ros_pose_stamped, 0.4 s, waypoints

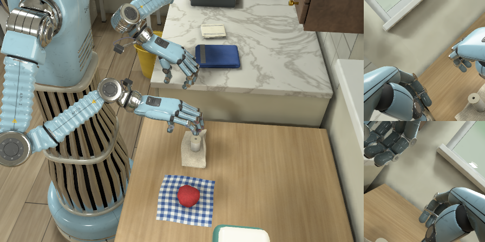R 447 -232 134, 28 -1 -96, 96 -5 28, 70, tips 16 46 128, 24 132 127, 7 132 127, -12 133 122, -27 136 106. L 412 -94 197, 0 0 -100, -98 21 0, 45, tips 16 -58 128, 25 -119 127, 6 -120 127, -11 -120 122, -28 -123 106. Camera 523 -1008 939, -7 70 -71, 100 10 0
right_pose: {position: {x: 0.4465, y: -0.2325, z: 0.1342}, orientation: {x: 0.718, y: 0.682, z: 0.098, w: 0.102}}
right_gripper: {position: 0.0699}
right_thumb: {thumb_x: 0.0164, thumb_y: 0.0459, thumb_z: 0.1277}
right_index: {index_x: 0.0244, index_y: 0.1323, index_z: 0.1272}
right_middle: {middle_x: 0.0067, middle_y: 0.1322, middle_z: 0.1269}
right_ring: {ring_x: -0.0116, ring_y: 0.1329, ring_z: 0.1222}
right_little: {little_x: -0.0273, little_y: 0.1357, little_z: 0.1060}
left_pose: {position: {x: 0.4116, y: -0.0939, z: 0.1971}, orientation: {x: 0.627, y: -0.779, z: 0.001, w: 0.000}}
left_gripper: {position: 0.0449}
left_thumb: {thumb_x: 0.0159, thumb_y: -0.0582, thumb_z: 0.1276}
left_index: {index_x: 0.0250, index_y: -0.1194, index_z: 0.1271}
left_middle: {middle_x: 0.0064, middle_y: -0.1197, middle_z: 0.1274}
left_ring: {ring_x: -0.0111, ring_y: -0.1203, ring_z: 0.1221}
left_little: {little_x: -0.0277, little_y: -0.1229, little_z: 0.1063}

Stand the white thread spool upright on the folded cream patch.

right_pose: {position: {x: 0.4390, y: -0.2405, z: 0.1409}, orientation: {x: 0.718, y: 0.682, z: 0.097, w: 0.101}}
right_thumb: {thumb_x: 0.0165, thumb_y: 0.0456, thumb_z: 0.1277}
right_index: {index_x: 0.0244, index_y: 0.1323, index_z: 0.1273}
right_middle: {middle_x: 0.0067, middle_y: 0.1320, middle_z: 0.1268}
right_ring: {ring_x: -0.0115, ring_y: 0.1331, ring_z: 0.1222}
right_little: {little_x: -0.0272, little_y: 0.1357, little_z: 0.1061}
left_pose: {position: {x: 0.4120, y: -0.0935, z: 0.1968}, orientation: {x: 0.627, y: -0.779, z: 0.000, w: 0.000}}
left_gripper: {position: 0.0448}
left_thumb: {thumb_x: 0.0158, thumb_y: -0.0583, thumb_z: 0.1268}
left_index: {index_x: 0.0250, index_y: -0.1196, index_z: 0.1272}
left_middle: {middle_x: 0.0066, middle_y: -0.1201, middle_z: 0.1268}
left_ring: {ring_x: -0.0111, ring_y: -0.1204, ring_z: 0.1221}
left_little: {little_x: -0.0272, little_y: -0.1228, little_z: 0.1062}
